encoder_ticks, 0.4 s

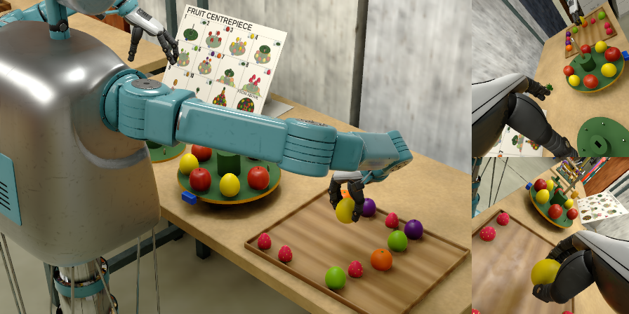R joints 85 71 -106 73 136 -61 -93, 433 -429 971, 0 0 -100, 25 97 0, 42, tips 15 17 124, 21 74 125, 4 74 125. L joints 63 58 -44 108 90 -77 -15, 459 240 1142, 0 0 -100, -53 85 0, 96, tips 15 12 123, 21 -106 124, 4 -106 125. Torso joints 406. Base. Camera -697 -1176 1897, 62 60 -51, 69 -73 -2
3011,2850,838,2884,3590,1358,993,42,15,17,124,21,74,125,4,74,125,2759,2713,1550,3280,3074,1176,1872,96,15,12,123,21,-106,124,4,-106,125,406,0,0,2048

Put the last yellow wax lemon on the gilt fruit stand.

3059,2768,833,2938,3553,1342,1044,27,17,43,118,20,57,121,5,65,122,2759,2714,1550,3281,3074,1176,1872,96,15,12,123,21,-106,124,4,-106,125,407,0,0,2048
